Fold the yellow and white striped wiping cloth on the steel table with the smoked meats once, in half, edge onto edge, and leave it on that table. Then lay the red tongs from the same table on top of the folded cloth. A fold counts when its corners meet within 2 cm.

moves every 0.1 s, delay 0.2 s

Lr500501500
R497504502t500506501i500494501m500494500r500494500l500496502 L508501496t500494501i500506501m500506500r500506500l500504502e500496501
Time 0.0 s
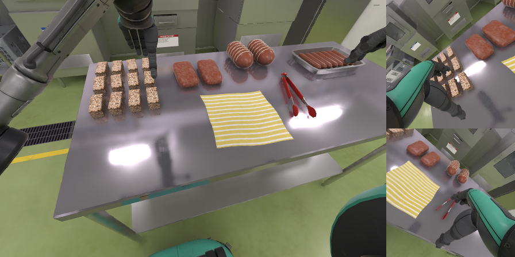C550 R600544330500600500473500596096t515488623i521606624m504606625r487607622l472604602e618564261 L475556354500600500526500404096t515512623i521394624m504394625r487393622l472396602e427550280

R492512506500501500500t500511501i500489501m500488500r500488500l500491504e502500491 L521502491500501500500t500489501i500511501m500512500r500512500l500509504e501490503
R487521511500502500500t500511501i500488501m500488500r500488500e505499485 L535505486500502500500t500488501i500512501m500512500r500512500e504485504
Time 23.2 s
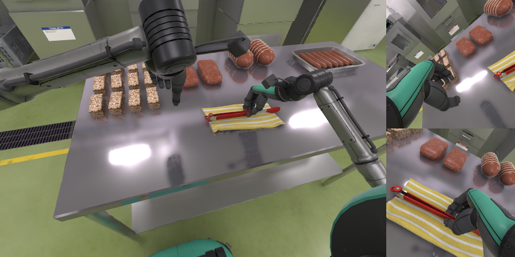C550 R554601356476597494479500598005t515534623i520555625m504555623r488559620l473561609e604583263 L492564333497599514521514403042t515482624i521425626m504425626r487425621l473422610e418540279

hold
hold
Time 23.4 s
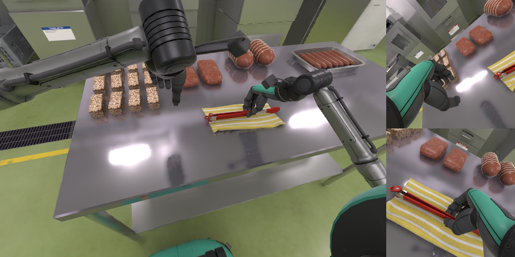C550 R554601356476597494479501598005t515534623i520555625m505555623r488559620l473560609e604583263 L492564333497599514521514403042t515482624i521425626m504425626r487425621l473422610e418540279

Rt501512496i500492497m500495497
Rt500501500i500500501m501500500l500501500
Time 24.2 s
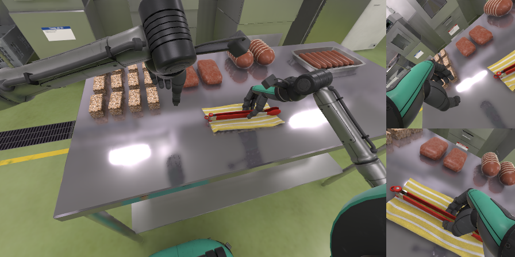C550 R554601356476597494479500598017t515527625i520560626m505559624r488562620l473562609e604583263 L492564333497599514521514403042t515482624i521425626m504425626r487425621l473422610e418540279

Rt499484499i500522498m499519500r500517501l499516500
Rt499481499i501522499m498521500r500518501l500518500
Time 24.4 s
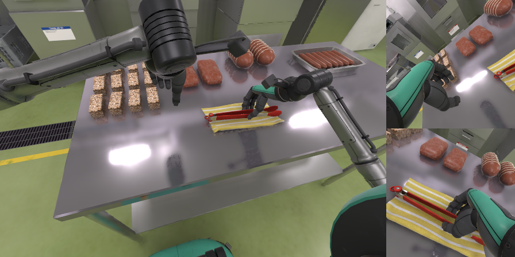C550 R554601356476597494479500598029t516522624i520566625m505566624r488568621l473567609e604583263 L492564333497599514521514403042t515482624i521425626m504425626r487425621l473422610e418540279

Rt499478498i501517501m498526499r500517501l500515499
Rt500489500i501509501m500514500r500513500l501510498
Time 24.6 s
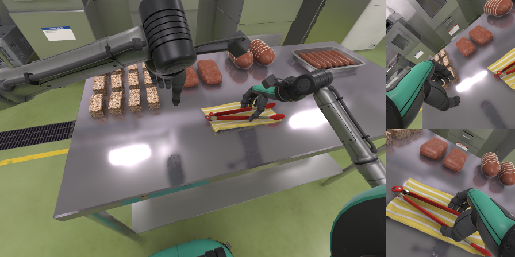C550 R554601356476597494479500598052t515512624i520580624m504577624r488579621l472578610e604583263 L492564333497599514521514403042t515482624i521425626m504425626r487425621l473422610e418540279

Rt500499501i500502501m501504501r500506500
Rm501497501r500501500l501503499
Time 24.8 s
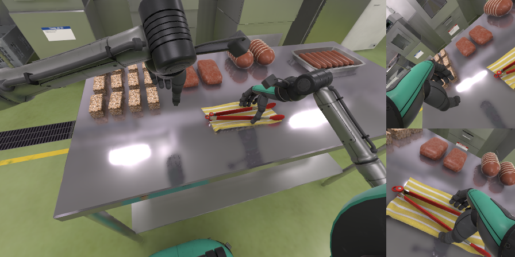C550 R554601356476597494479500598080t515498623i521592625m503594624r487590622l472589609e604583263 L492564333497599514521514403042t515482624i521425626m504425626r487425621l473422610e418540279

R500495500m500497501r500499500l500501500
R501486500t500502500
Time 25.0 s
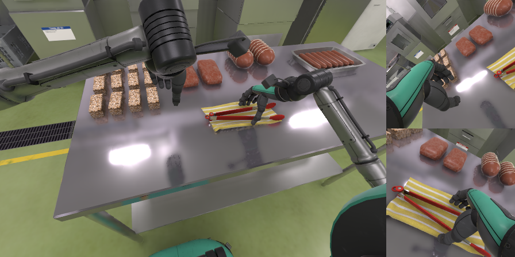C550 R554601356476597494479500598080t515499624i521593625m504595625r487594622l472591608e604583263 L492564333497599514521514403042t515482624i521425626m504425626r487425621l473422610e418540279

R503473500l500501500
R505461500
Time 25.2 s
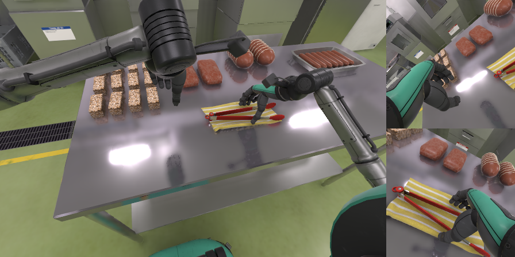C550 R554599356476597494479501598077t515500624i521592625m504593625r487593622l473593608e604583263 L492564333497599514521514403042t515482624i521425626m504425626r487425621l473422610e418540279

R510456500
R517456500
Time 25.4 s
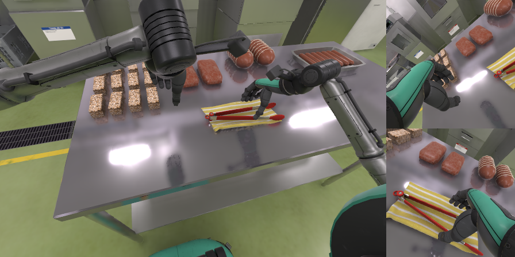C550 R554593356477597494479500598076t515501624i521592625m504592625r488593622l472593608e605581265 L492564333497599514521514403042t515482624i521425626m504425626r487425621l473422610e418540279

R524460500
R529464500
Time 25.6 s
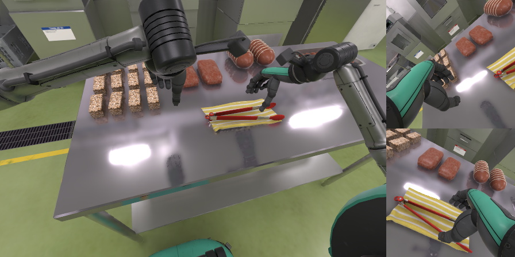C550 R557583356477597495479500598076t515502624i521592625m504592625r488593622l473593608e607578268 L492564333497599514521514403042t515482624i521425626m504425626r487425621l473422610e418540279

R529470500
R526478500
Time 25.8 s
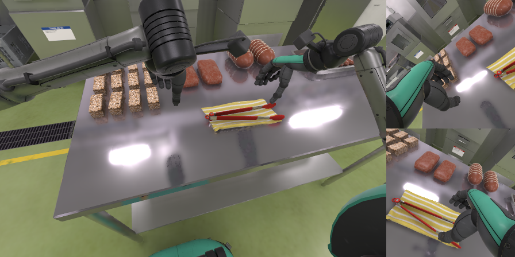C550 R562575356477597495479500598076t515502624i521592625m504592625r488593622l473593608e608575269 L492564333497599514521514403042t515482624i521425626m504425626r487425621l473422610e418540279

R518486500
hold
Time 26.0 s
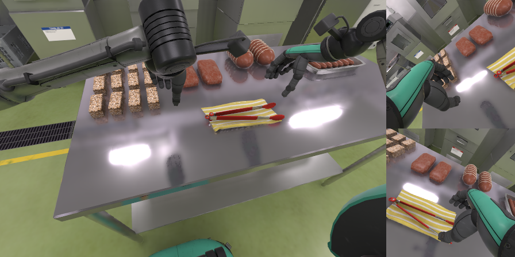C550 R568569356476597495479500598076t515502624i521592625m504592625r488593622l473593608e610572270 L492564333497599514521514403042t515482624i521425626m504425626r487425621l473422610e418540279

hold
hold
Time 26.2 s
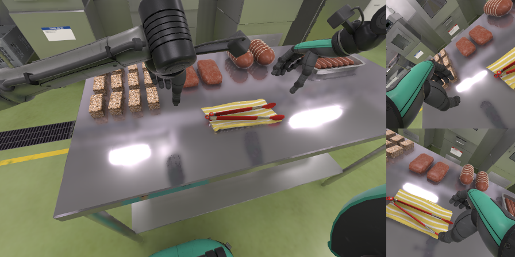C550 R572567356476597495479500598076t515502624i521592625m504592625r488593622l473593608e611570271 L492564333497599514521514403042t515482624i521425626m504425626r487425621l473422610e418540279

hold
hold
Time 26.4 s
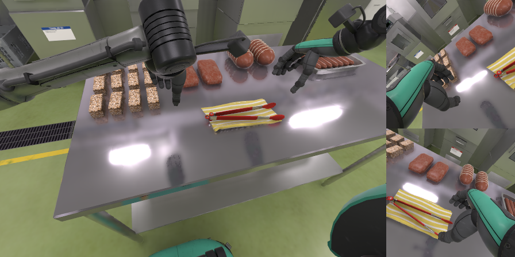C550 R572567356476597494479500598076t515502624i521592625m504592625r488593622l473593608e611570271 L492564333497599514521514403042t515482624i521425626m504425626r487425621l473422610e418540279

hold
hold
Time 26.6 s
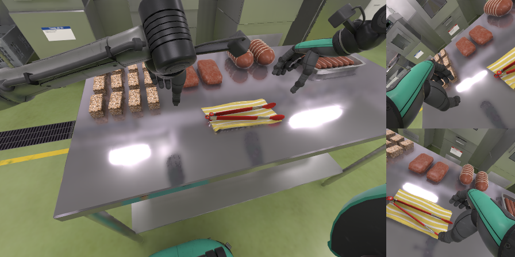C550 R572567356476597494479501598076t515502624i521592625m504592625r488593622l473593608e611570271 L492564333497599514521514403042t515482624i521425626m504425626r487425621l473422610e418540279

hold
hold
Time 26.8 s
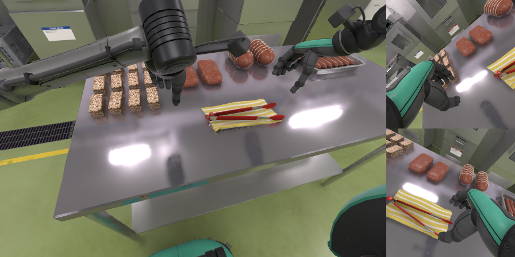C550 R572567356476597494479500598076t515502624i521592625m504592625r488593622l473593608e611570271 L492564333497599514521514403042t515482624i521425626m504425626r487425621l473422610e418540279

hold
hold
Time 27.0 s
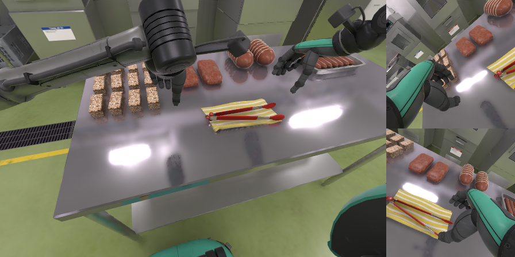C550 R572567356476597494479500598076t515502624i521592625m504592625r488593622l473593608e611570271 L492564333497599514521514403042t515482624i521425626m504425626r487425621l473422610e418540279

hold
R500499500
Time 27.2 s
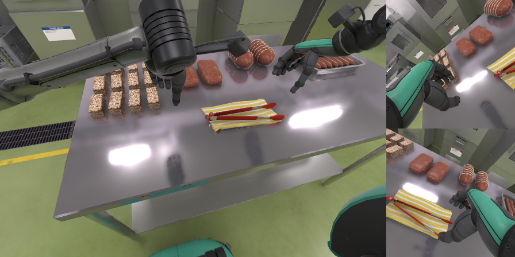C550 R572567356476597494479500598076t515502624i521592625m504592625r488593622l473593608e611570271 L492564333497599514521514403042t515482624i521425626m504425626r487425621l473422610e418540279

hold
hold
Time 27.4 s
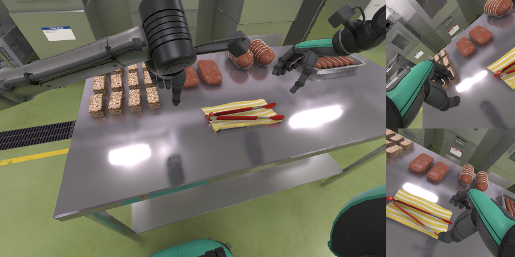C550 R572567356476597494479500598076t515502624i521592625m504592625r488593622l473593608e611570271 L492564333497599514521514403042t515482624i521425626m504425626r487425621l473422610e418540279

hold
hold
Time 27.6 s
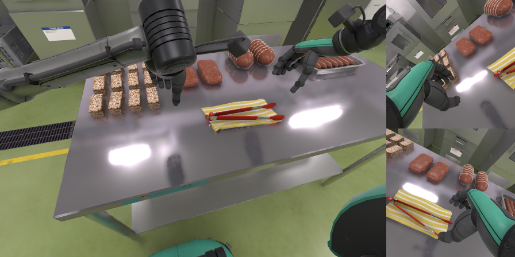C550 R572567356476597494479500598076t515502624i521592625m504592625r488593622l473593608e611570271 L492564333497599514521514403042t515482624i521425626m504425626r487425621l473422610e418540279

hold
R500500500
done
